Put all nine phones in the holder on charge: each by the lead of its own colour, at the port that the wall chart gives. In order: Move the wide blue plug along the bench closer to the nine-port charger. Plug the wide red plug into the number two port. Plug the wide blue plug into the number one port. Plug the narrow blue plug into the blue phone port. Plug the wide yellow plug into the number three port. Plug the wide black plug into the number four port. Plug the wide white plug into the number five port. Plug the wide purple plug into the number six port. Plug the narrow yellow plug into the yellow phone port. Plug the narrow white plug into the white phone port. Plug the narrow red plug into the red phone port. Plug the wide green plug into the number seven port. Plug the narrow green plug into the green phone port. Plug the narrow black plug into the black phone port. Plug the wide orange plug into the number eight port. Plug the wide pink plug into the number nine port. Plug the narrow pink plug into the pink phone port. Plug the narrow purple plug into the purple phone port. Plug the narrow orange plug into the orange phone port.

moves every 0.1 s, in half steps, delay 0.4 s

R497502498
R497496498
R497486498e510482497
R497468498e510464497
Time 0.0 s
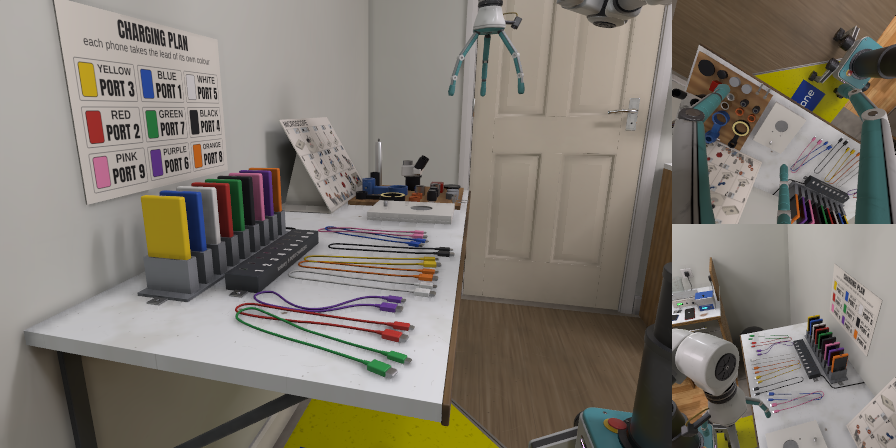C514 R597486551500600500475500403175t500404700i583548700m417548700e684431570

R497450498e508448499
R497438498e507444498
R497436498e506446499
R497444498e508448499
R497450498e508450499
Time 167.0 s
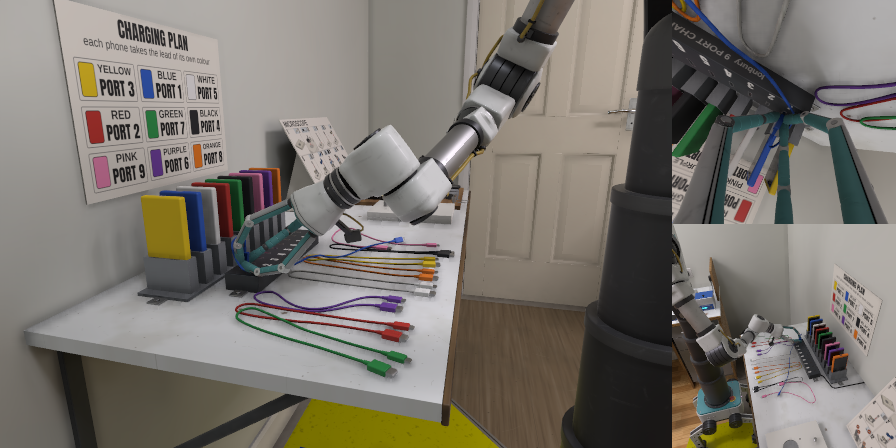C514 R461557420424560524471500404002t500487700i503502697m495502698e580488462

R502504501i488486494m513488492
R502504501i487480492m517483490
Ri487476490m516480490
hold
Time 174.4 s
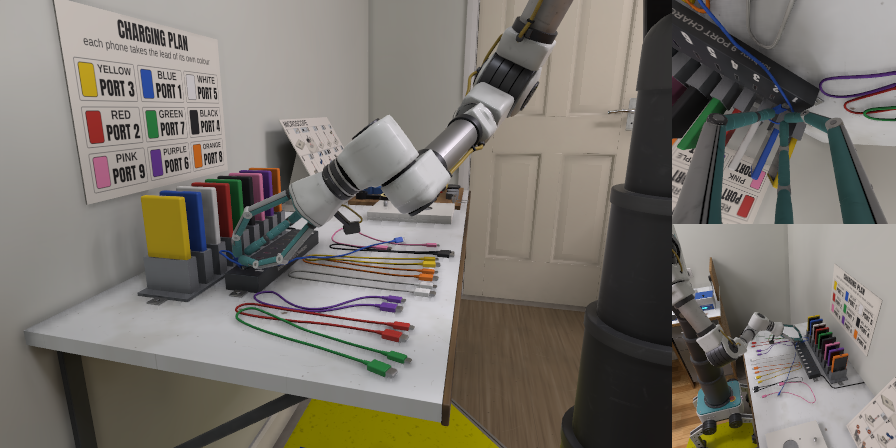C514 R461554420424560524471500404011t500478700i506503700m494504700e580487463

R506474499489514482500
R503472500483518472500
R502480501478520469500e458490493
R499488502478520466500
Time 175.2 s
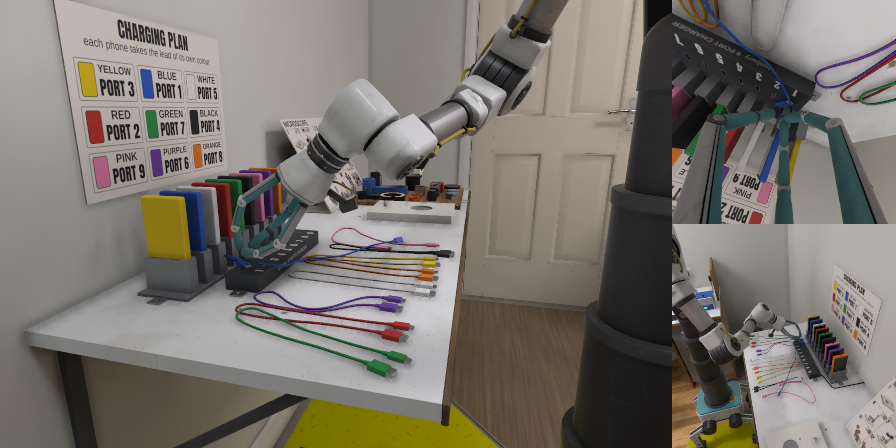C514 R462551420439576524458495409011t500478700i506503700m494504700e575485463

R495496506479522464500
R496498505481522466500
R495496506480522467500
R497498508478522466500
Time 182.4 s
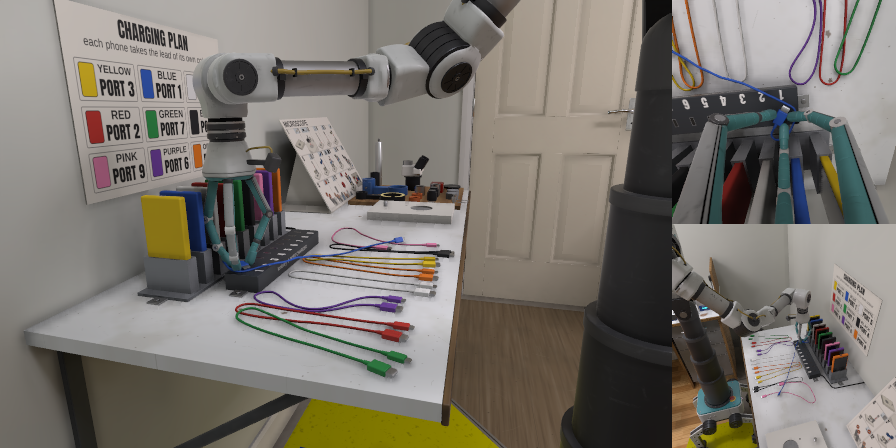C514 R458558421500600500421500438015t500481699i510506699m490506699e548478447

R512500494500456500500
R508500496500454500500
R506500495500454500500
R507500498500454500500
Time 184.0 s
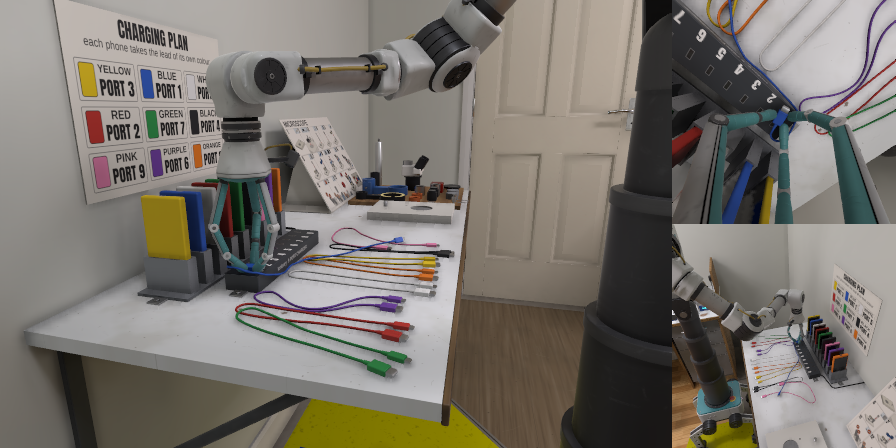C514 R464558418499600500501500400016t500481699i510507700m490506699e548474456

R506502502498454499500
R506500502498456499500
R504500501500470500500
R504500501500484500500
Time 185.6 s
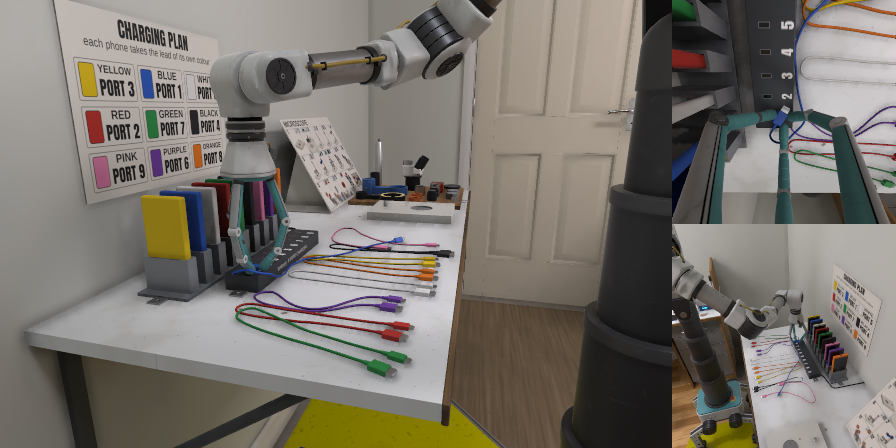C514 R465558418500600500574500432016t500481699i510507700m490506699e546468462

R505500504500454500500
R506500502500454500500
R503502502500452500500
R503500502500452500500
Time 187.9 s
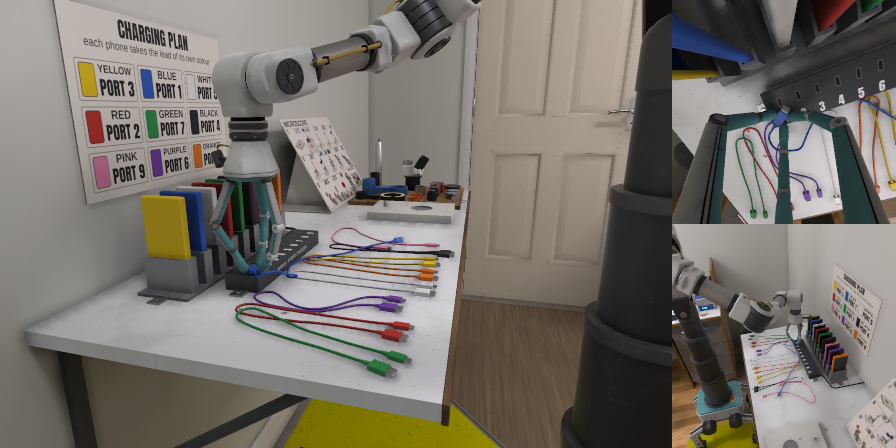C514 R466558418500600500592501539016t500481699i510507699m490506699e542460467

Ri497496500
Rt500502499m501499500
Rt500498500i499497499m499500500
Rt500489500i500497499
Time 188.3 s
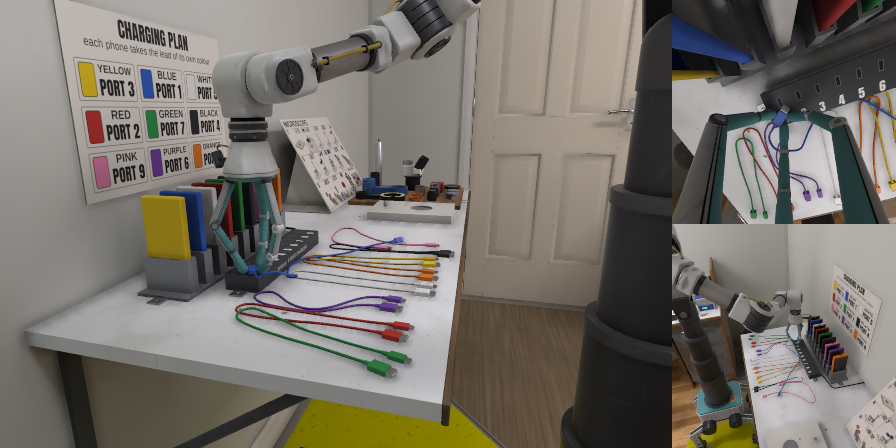C514 R466558418499600500592501539016t500479700i509506700m491506700e542460467

Rt500485499i501498498
Rt500485499i502501499m499500500
Rt500494500i502503501m497500501
Rt500505501i501503501m496500501
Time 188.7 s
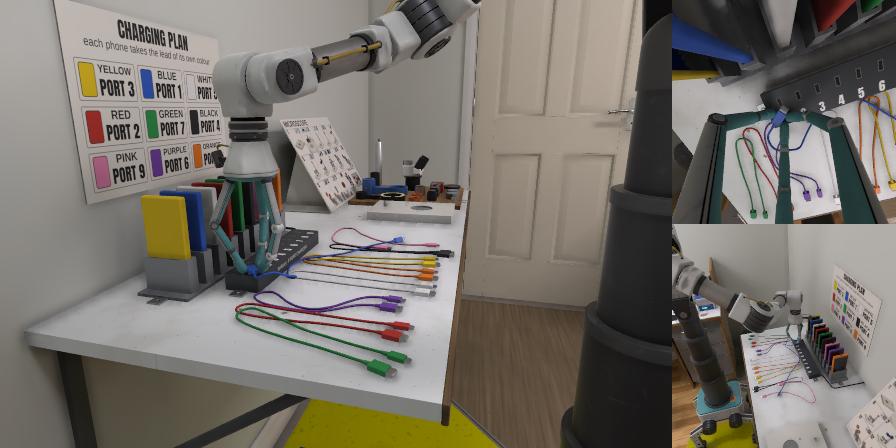C514 R466558418499600500592500539016t500475700i508503699m492505699e542460467

Rt500509501m495501501
Rt500508500m495501501
Rt500508500
Rt500508500m498501501
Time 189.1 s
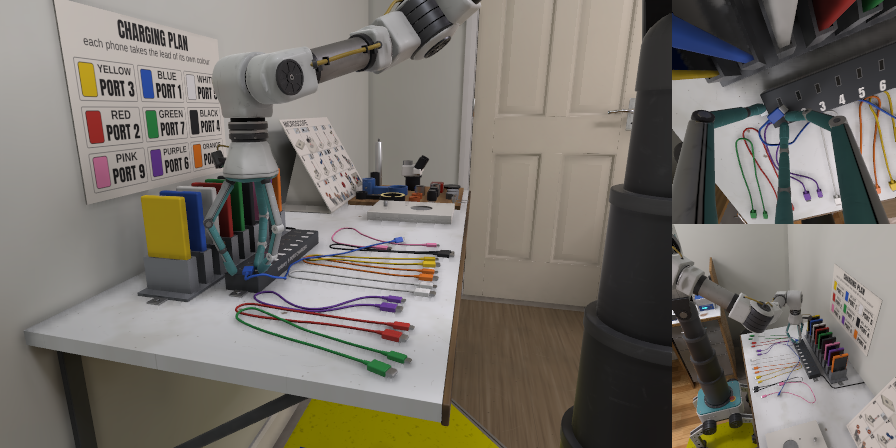C514 R466558418500600500592500539027t500462699i510505699m492505699e542460467

Rt500502500m500501501
Rt500498500m502501501
Rt500494500m503501501
Rt500497500m504501500
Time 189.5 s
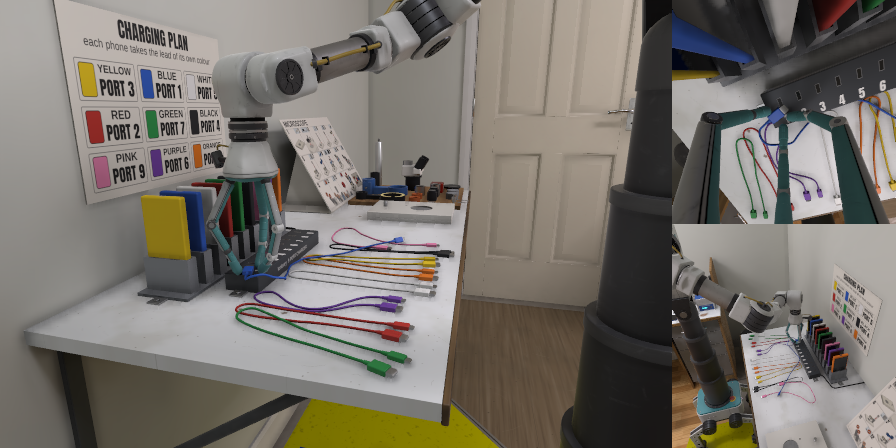C514 R466558418499600500592501539021t500473700i510506699m489505700e542460467

Rm505501499
Rt500501500m504501499
R503500502m501501499
R506494502t500501500m498500499
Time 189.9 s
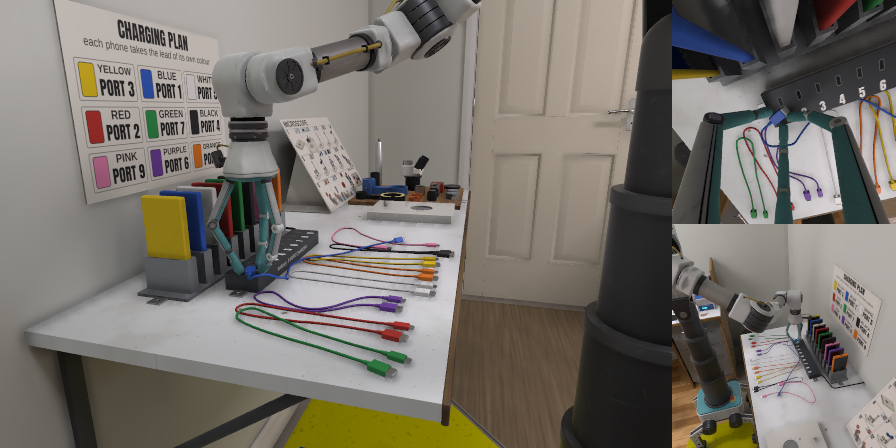C514 R466558418500600500592501539022t500470700i510506699m491506700e542460467

R506482502t500502500m497499500e489486502
R502470501m497499501
R500466500500510500500
R500472497500526500500
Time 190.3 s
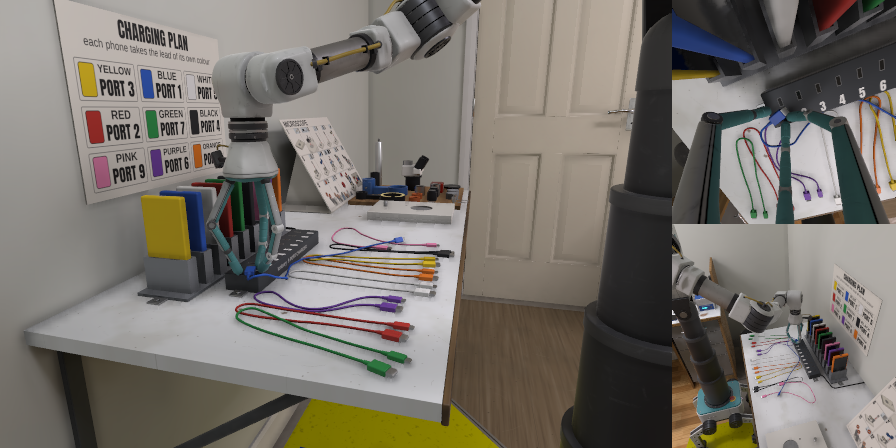C514 R466558418500600500592500539020t500471700i510506699m494506699e542460467

R501480496500538500500
R502488494500546500500
R502494494500548500500
R501496496502548501500
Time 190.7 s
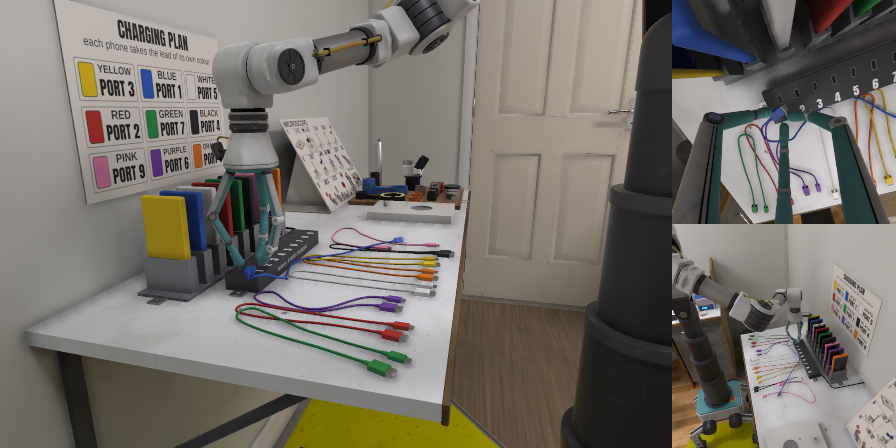C514 R466553418499600500594501533020t500473700i510506699m491506700e541457469

R499498494502548501500
R500500493502548501500
R502500494500548503500
R502500494500548503500
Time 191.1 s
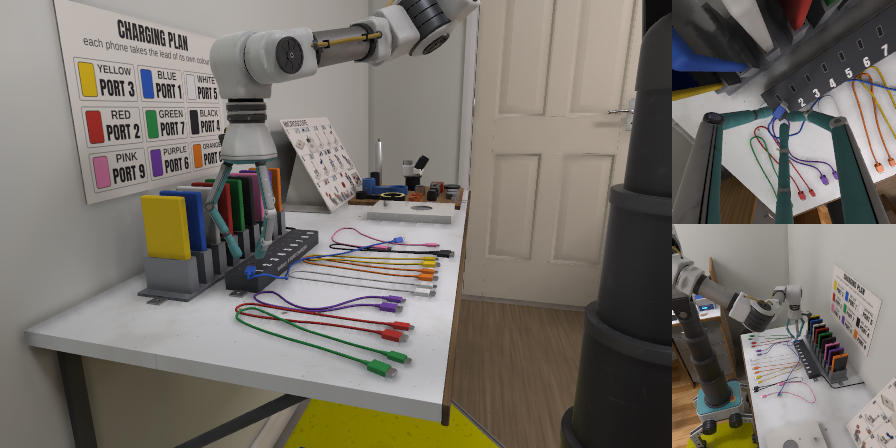C514 R466551417500600500600500510020t500473700i510506699m490506700e542459468

R502500494500548503500
R500502493500548500500
R499502494500548500500
R501500496502548501500
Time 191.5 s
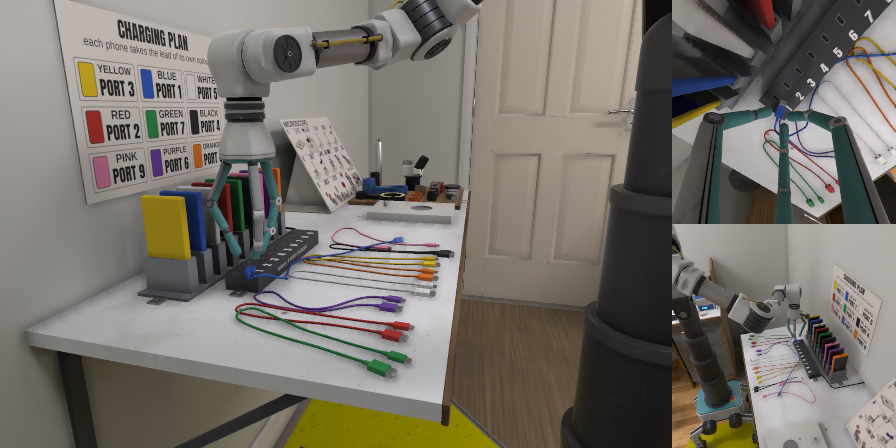C514 R466551416498600501597502478020t500473700i510506699m490506700e543461466

R501500496500548503500
R502500494502548501500
R500500493502548501500
R500500493502548501500
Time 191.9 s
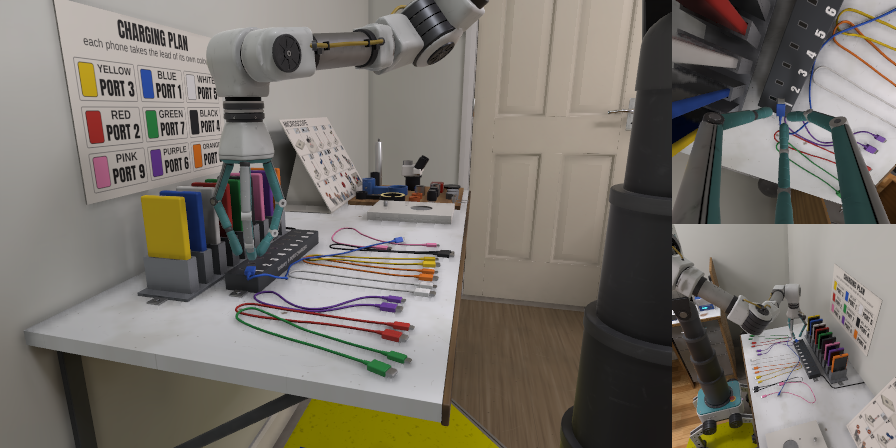C514 R465551415499600502587502450020t500473700i510506699m490506700e543464464

R502502494499548502500
R501502496499548502500
R501502496500546503500
R502502494502546501500
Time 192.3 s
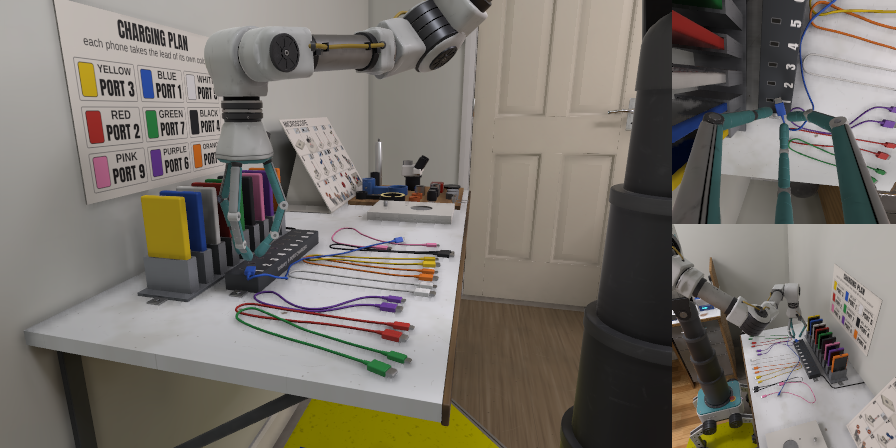C514 R465551413499600503569503428020t500473700i510506699m490506700e544466461

R502500494502548501500
R501500496502548501500
R499500494502548501500
R500502493502548501500
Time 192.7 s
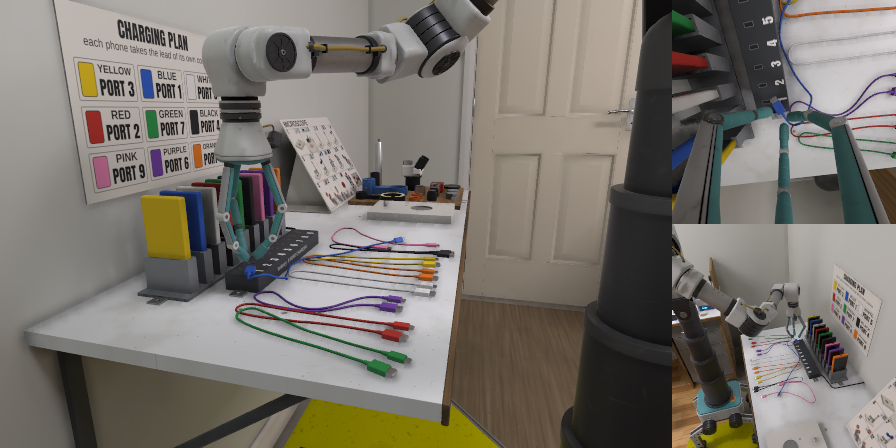C514 R465551413499600503549503413020t500473700i510506699m490506700e545469459

R502500494500538500500
hold
R502500501499508502500
hold
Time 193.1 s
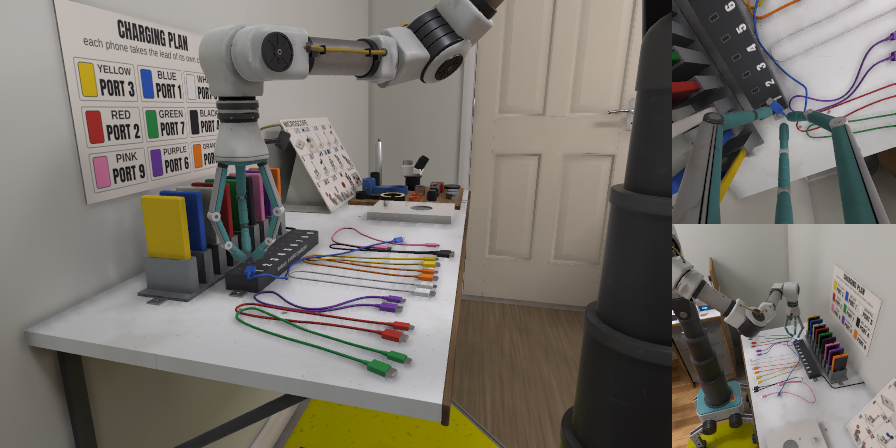C514 R464551412499600504522504403020t500473700i510506699m490506700e545472455

hold
Rt500496499i501501500m498501500
Rt500485499
Rt500486500
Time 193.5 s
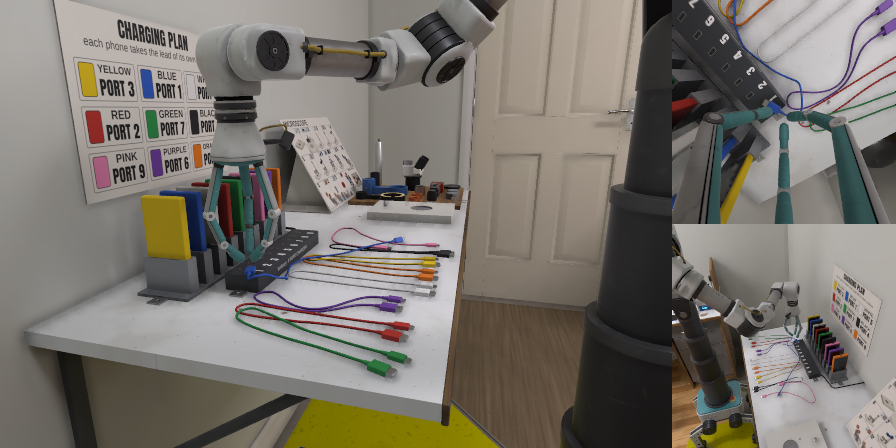C514 R464551411500600504509504400020t500473700i510506699m490506700e545472454

Ri501500500
hold
hold
hold
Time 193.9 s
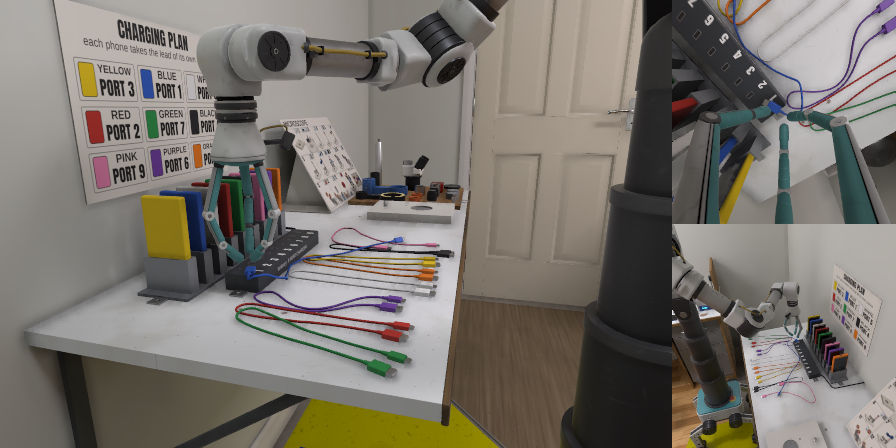C514 R464551411499600504509504400031t500460699i511507699m489507700e545472454

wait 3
R503510500514502501500
R502520497527506500500
R502528494538508503500
R499530494539508504500
R501528496533506502500
R500524497523504502500
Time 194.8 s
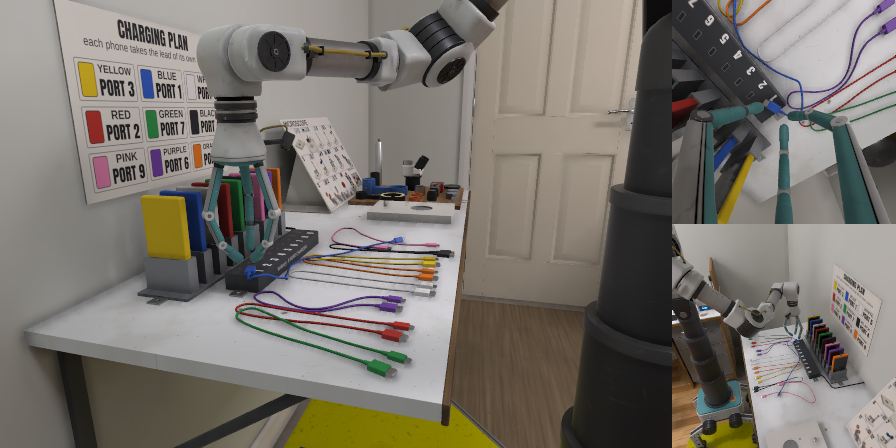C514 R464552411499600508508508401033t500458700i512507699m489507700e544473452

R502520501513502502500
R503520502
R503518502
R504518501
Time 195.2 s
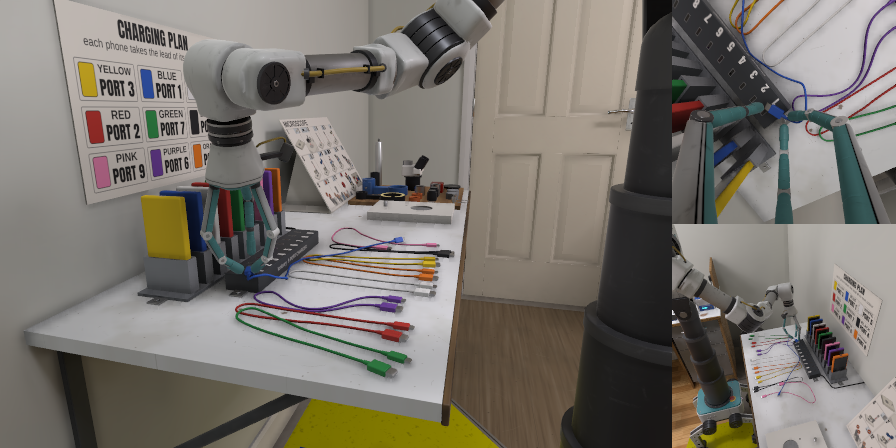C514 R464557411499595530504530405033t500458700i512507699m489507700e540473442

R503512500500500500500
hold
hold
hold
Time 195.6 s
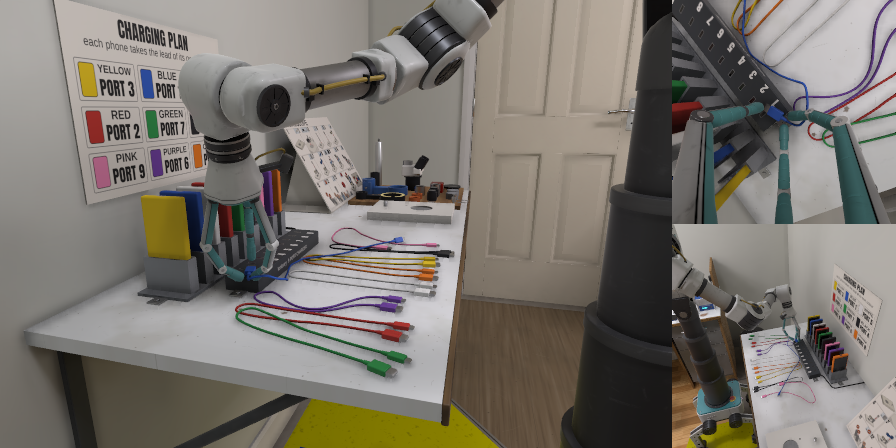C514 R464560412499595533503533406033t500458700i512507699m489507700e540474440

hold
Ri494497500m506497500
hold
hold
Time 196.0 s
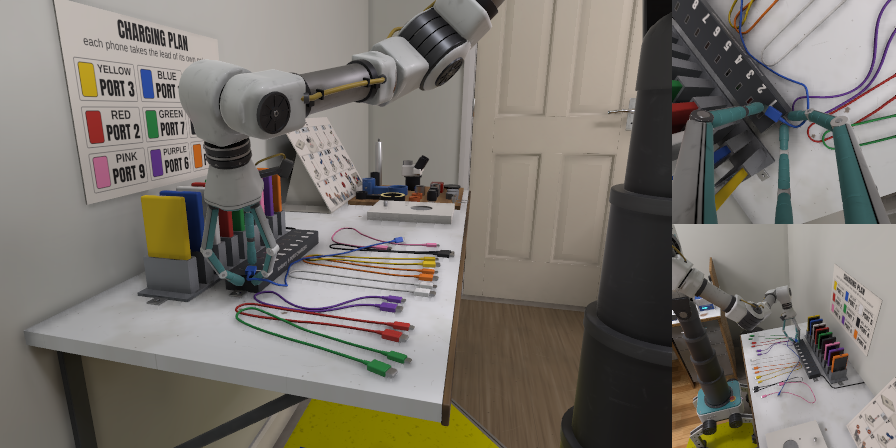C514 R464560412499594533503533406033t500458700i512507699m489507700e540474440

hold
hold
hold
hold
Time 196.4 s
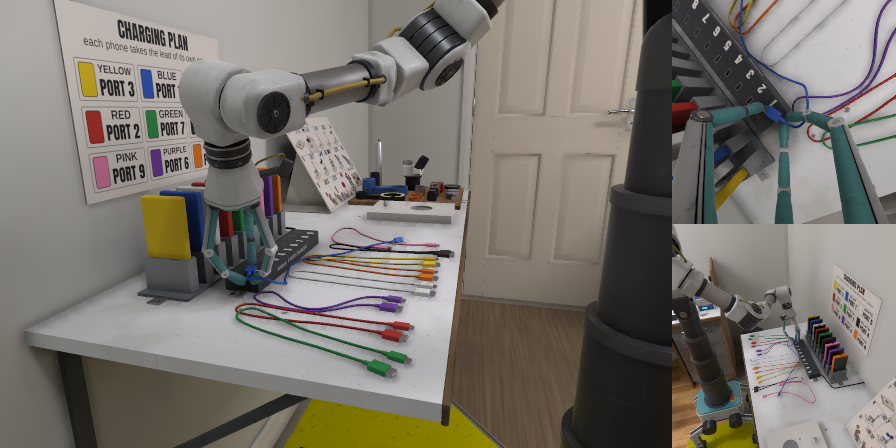C514 R464560412499594533503533406025t500458700i506504699m494504700e540474440

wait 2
R504498498513500500500
R504496495524500501500
R503492492534500501500
R501492496539500502500
R502490497539500502500
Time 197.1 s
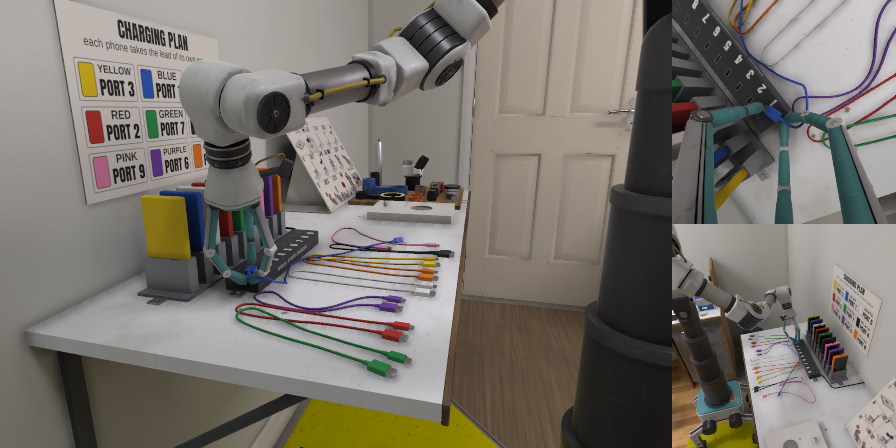C514 R464560412499594534503534406025t500458700i506504699m494504700e540474439

R503492500539500502500
R503492502538500503500i500498500
R504494505536500502500i500499500
R505494504526500502500
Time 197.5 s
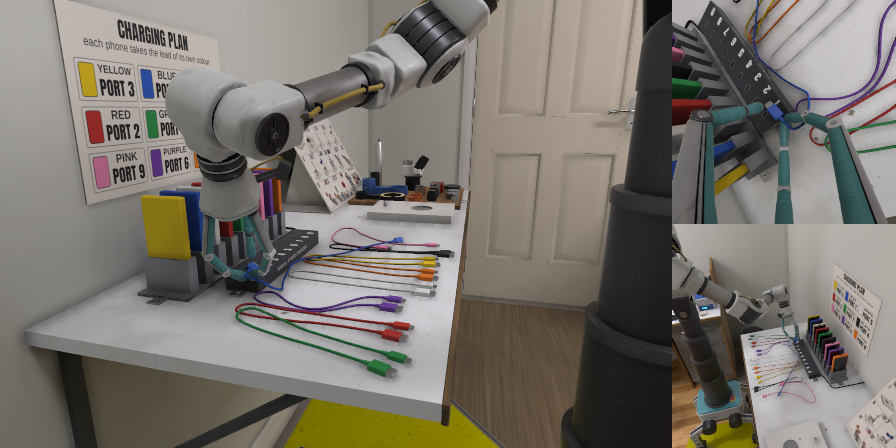C514 R464558412499585553503553415024t500458700i506504699m494504700e536473428

R503496502
hold
hold
hold
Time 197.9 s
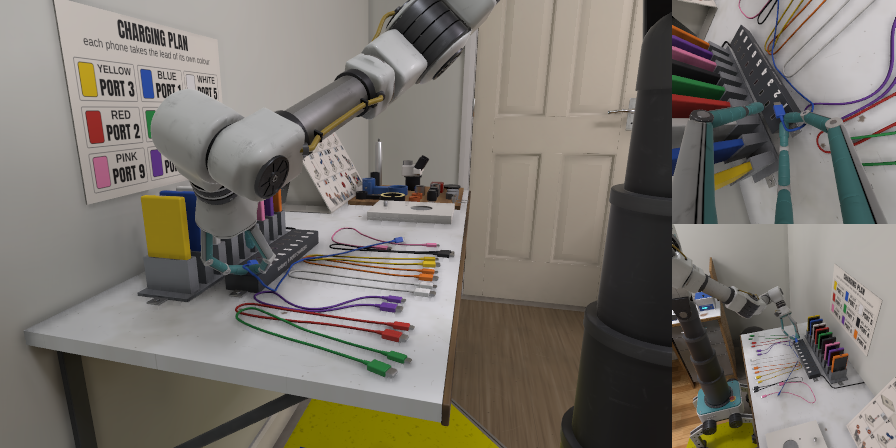C514 R464556413498572570503570428024t500458700i506503699m494504700e534473416

hold
hold
hold
Rt500509500
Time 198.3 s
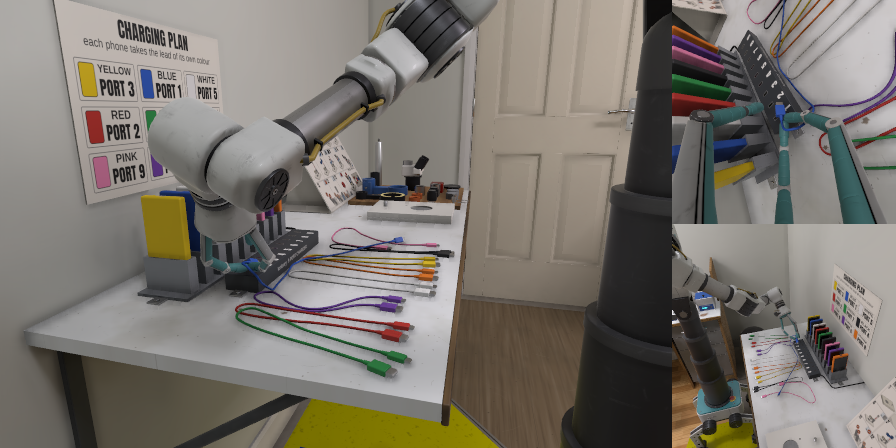C514 R464556413498570571502571430024t500458700i506503699m494504700e534473415

Rt500515501
Rt500515501
Rt500515500
Rt500515499
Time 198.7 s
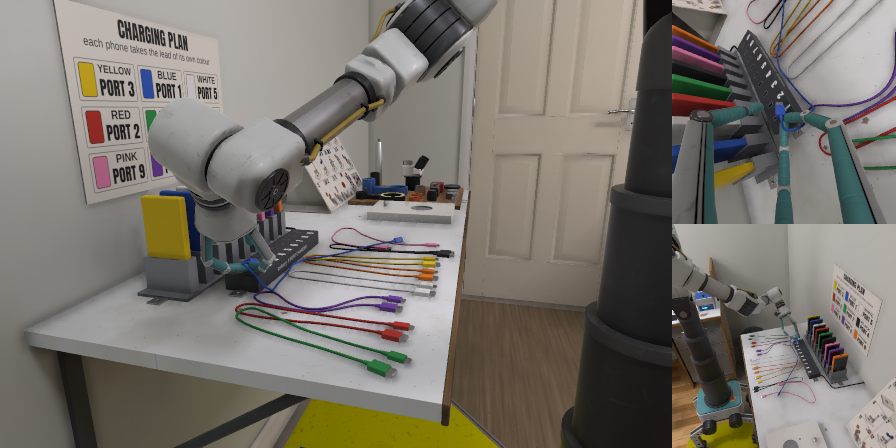C514 R464556413498570571502571430023t500460700i506503699m494504700e534473415

Rt500510499
Rt500507499m500499500
Rt500507498m500498499
Rt500506498
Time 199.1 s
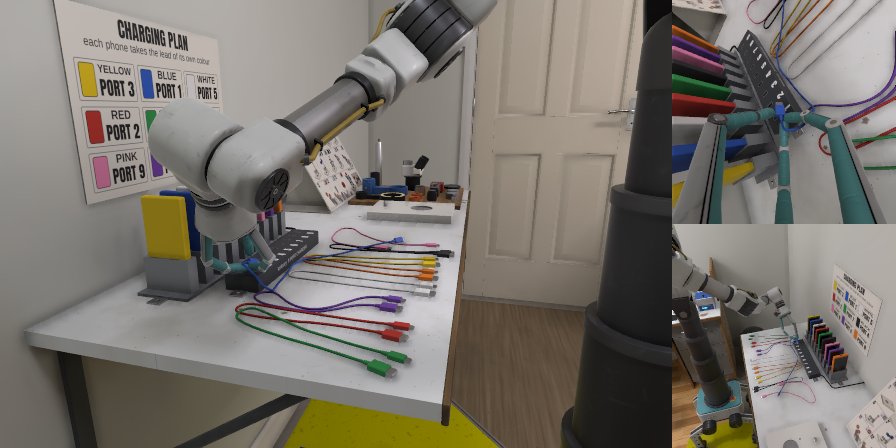C514 R464556413498570571502571430008t500482700i506503699m494504700e534473415

hold
Rt500503500m501499500
Rt500501500
Rt500499501
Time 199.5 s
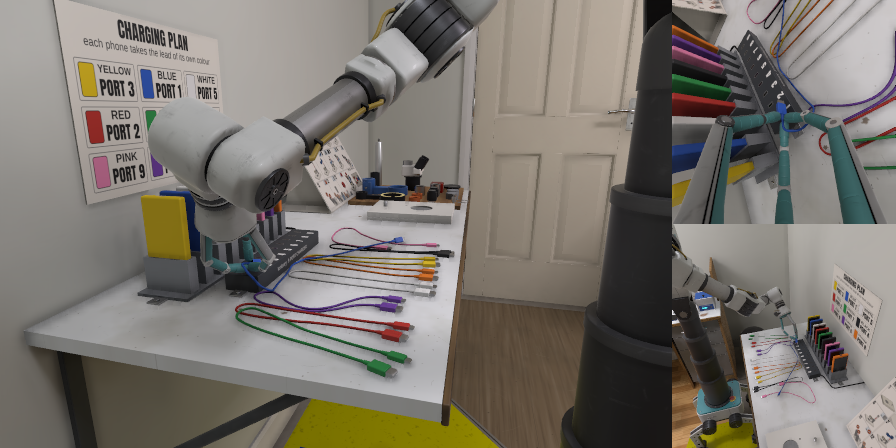C514 R464556413498570571502571430005t500489699i506503699m493505700e534473415

Rt500498500
R504498505492502501500t500497500
R503494510484504501500t500497500
R502488514477506500500t500499500
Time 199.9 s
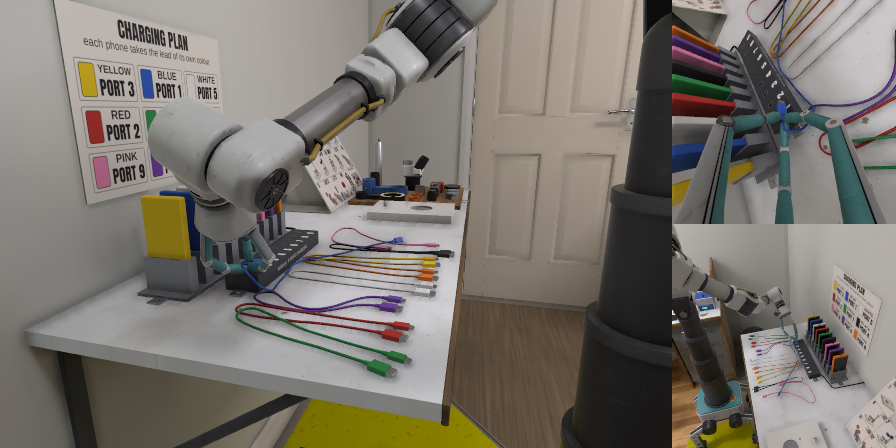C514 R464556413498570571502571430005t500488700i506503699m494505700e534473415

R504486515476506502500t500501500
R504484515476506502500t500502500
R504484515476506502500
R502484517474506501500e500492547
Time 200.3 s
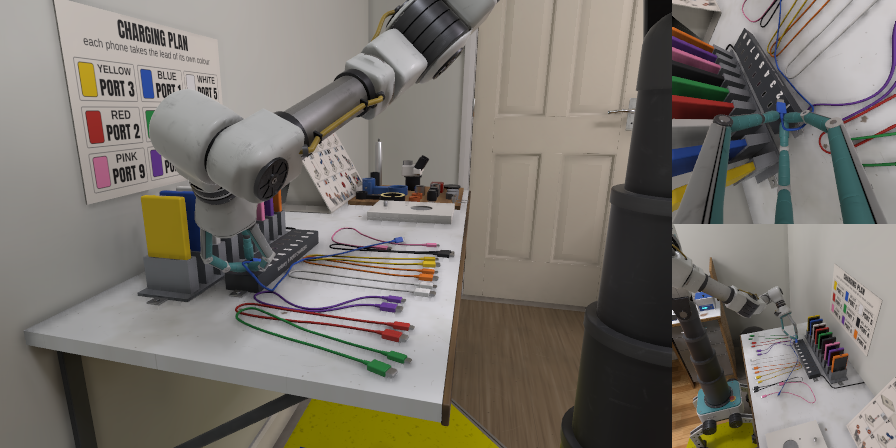C514 R464555414499575566501566425006t500485700i506503699m494504700e534473421

R504486515474506501500e501492546
R502488517477506500500
R505490516477506500500
R504490518477508500500
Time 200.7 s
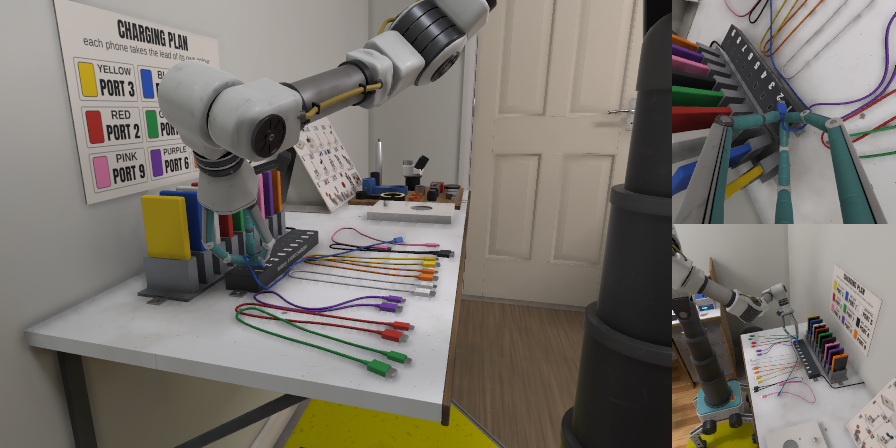C514 R464553415500584554497554416005t500487700i506503699m494504700e536473432

R506490519474508501500
R506492519474506501500
R507494520476506502500
R508496519476506502500
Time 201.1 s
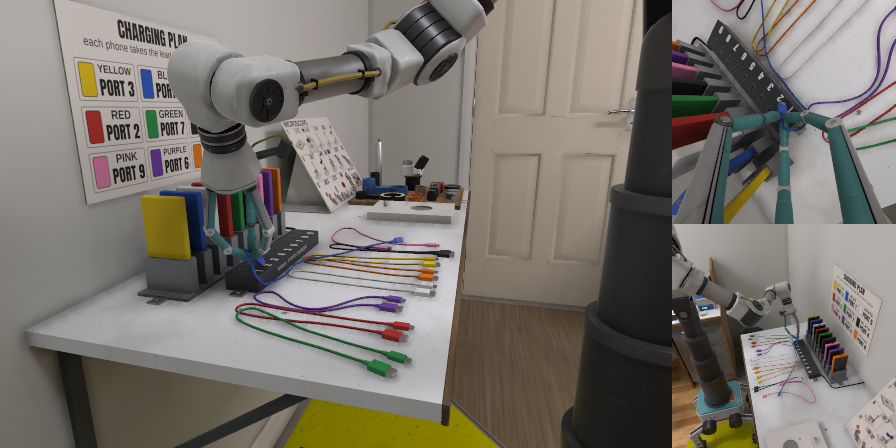C514 R464552417501591542494542409005t500487700i506503699m494504700e538472440

R507496518477506500500
R505498514484504501500
hold
R503500502497500500500
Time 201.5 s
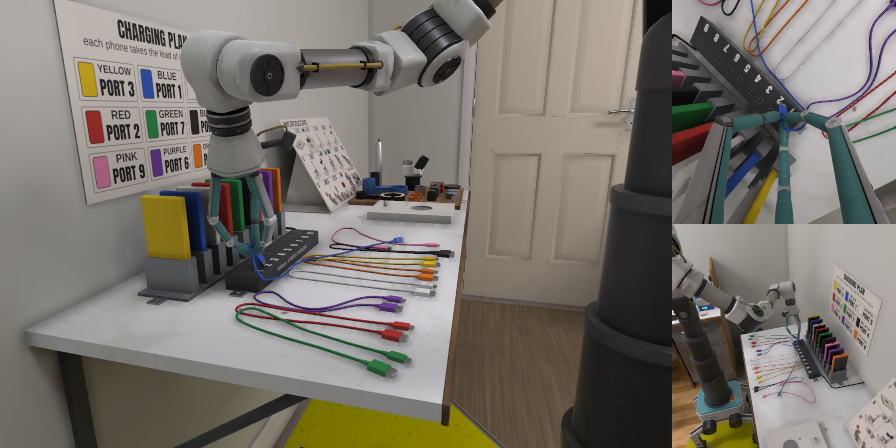C514 R465551419502596528490528405005t500487700i506503699m494504700e542473448

hold
hold
R503504502
R505508504
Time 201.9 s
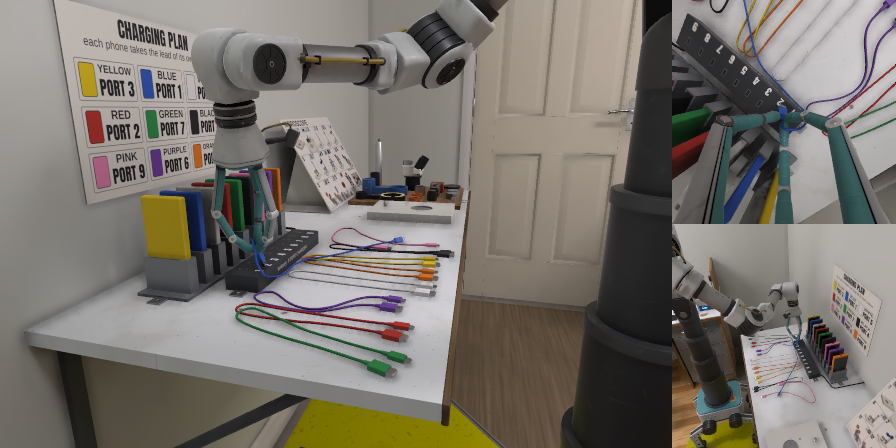C514 R465550420502598521488521403005t500487700i506503699m494504700e544473451

R508508509493502500500
R510506513486504502500i499500500
R512504517482506501500
R514504521480508503500i499501501
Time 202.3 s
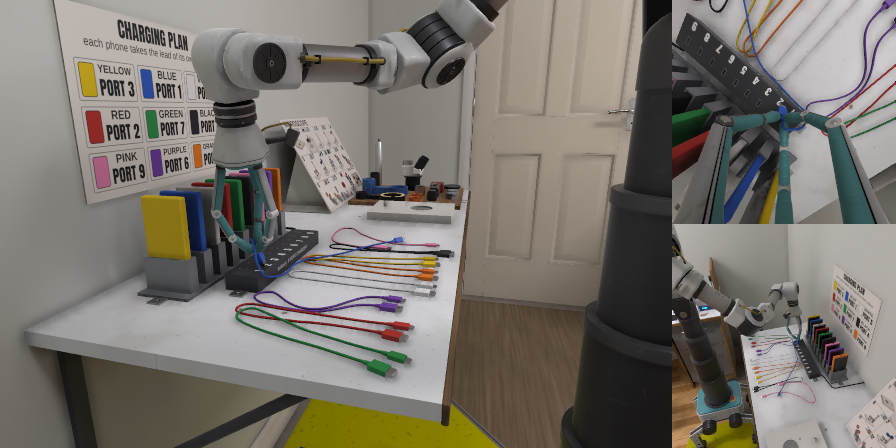C514 R465551421502598521488521403005t500487700i506503699m494504700e544473451

R513506520483508502500m501499499
R514506521483506502500
R513508520483506502500t500499500i502500502m502498499
R513506520486506502500i504500502
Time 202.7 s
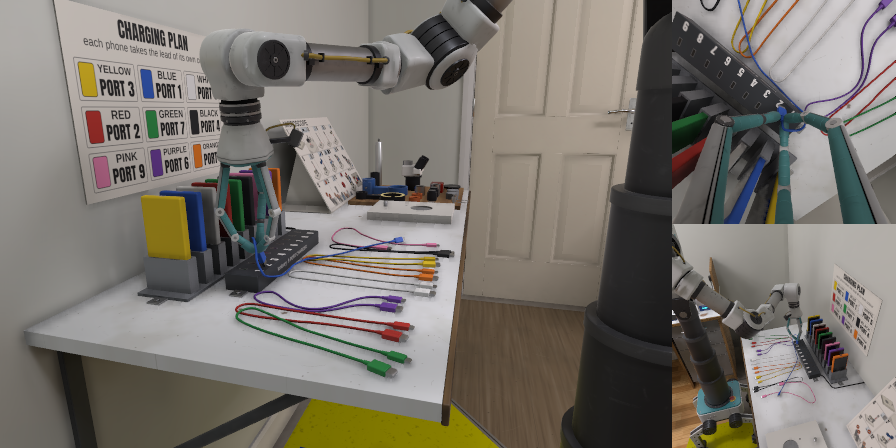C514 R467550422501599511485511402004t500487699i505503699m494504700e548474456

R509508514489504502500i507500503
R507508508i508501503m502500500
Rt500501500i508501503
hold
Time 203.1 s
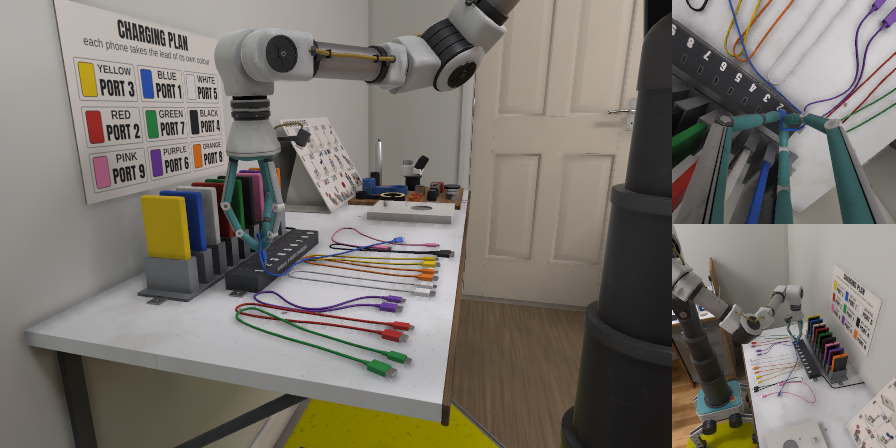C514 R468550424500600503482503402004t500486700i504502699m493503700e553474461

Ri503502502
Ri498502501m499500500
Ri491502499
Ri489499497
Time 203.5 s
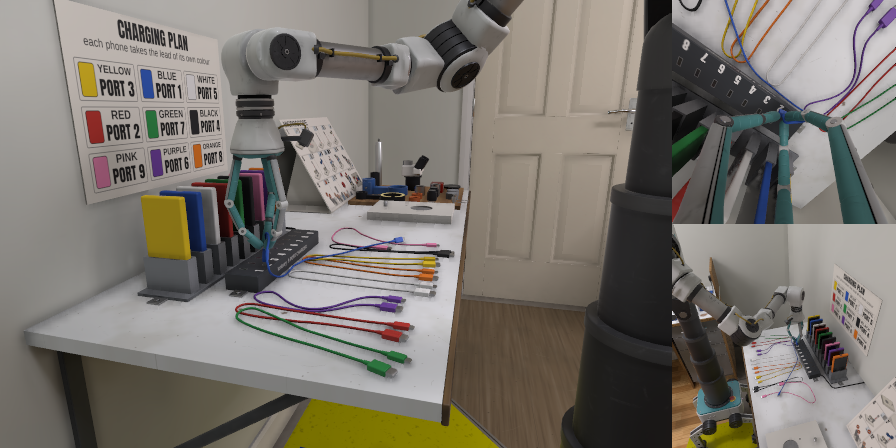C514 R468550424500600500481500402007t500487699i510503700m495503700e554475462

Ri487498494m501501499
Ri487496493m504501499
Ri490494494m508501498
Ri494493496m512501498
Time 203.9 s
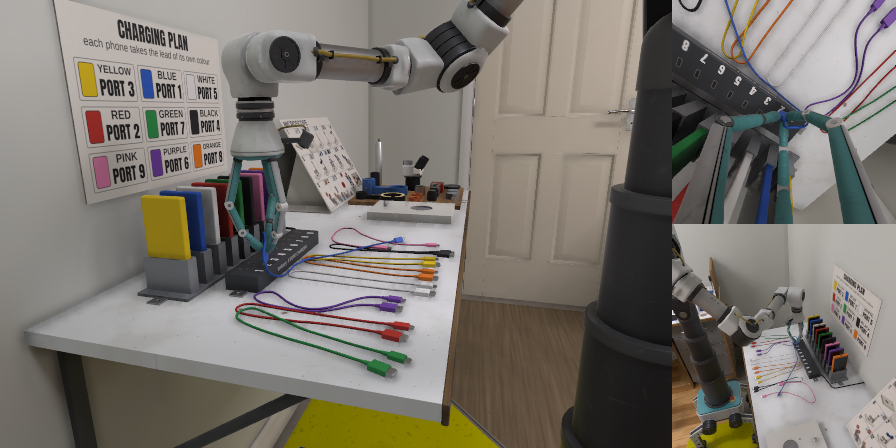C514 R468551425500600500481500402007t500487700i507505701m492503700e554475462

Ri497492498m516502497
Ri499491499m518503496
hold
hold
